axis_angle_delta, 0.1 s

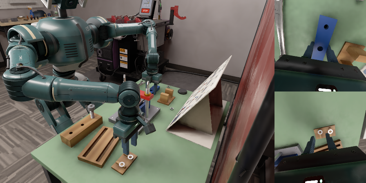R 582 -228 70, 0 0 -100, -1 -100 0, 36. L 411 245 14, 0 0 -100, 100 0 0, 40. Base. Camera 827 -572 522, -47 74 -49, 84 54 1

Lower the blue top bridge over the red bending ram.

right position: -0.1 -0.1 0.1; rotation: 0.40 -0.91 -0.04 0.1
left position: 0.0 0.0 2.5; rotation: -0.18 -0.98 -0.08 0.3; gripper: 3.0
base: 0.0 0.0 0.0
